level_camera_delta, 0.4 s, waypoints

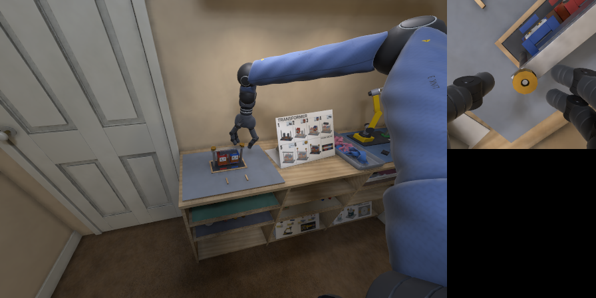R 109 468 695, -1 100 0, -83 -1 56, 59, tips 0 -41 176, 15 41 178, -15 40 178. Camera 627, 0 59 81, 100 0 0

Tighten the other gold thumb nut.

R500477497500500500501t500500500i500500500m500501500
